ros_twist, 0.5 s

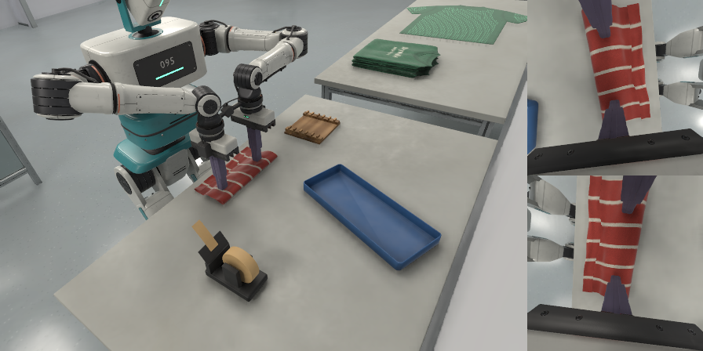R 432 -88 28, 0 0 -100, 99 11 0, 0. L 418 68 28, 0 0 -100, -99 -10 0, 0. Base. Camera 1065 -519 659, -57 53 -63, 73 68 -8

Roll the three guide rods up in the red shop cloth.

right_twist: {linear: {x: 0.021, y: 0.001, z: 0.000}, angular: {x: 0.00, y: 0.00, z: 0.00}}
right_gripper: {position: 0.000}
left_twist: {linear: {x: 0.023, y: 0.002, z: 0.001}, angular: {x: 0.00, y: 0.00, z: 0.00}}
left_gripper: {position: 0.000}
cmd_vel: {linear: {x: 0.000, y: 0.000}, angular: {z: 0.000}}
